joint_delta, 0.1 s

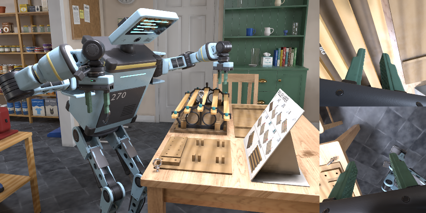R joints 119 75 -63 119 -78 112 -73, 403 -379 1007, 0 0 -100, -86 -50 0, 54. L joints 117 97 -67 108 97 -108 -79, 351 556 985, 0 0 -100, 100 -1 0, 26. Torso joints 353. Base. Camera 1232 -950 1250, -66 71 -23, 74 68 -2

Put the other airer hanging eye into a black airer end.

R501499500501501501502500 L500502500501500501499500 B505487438
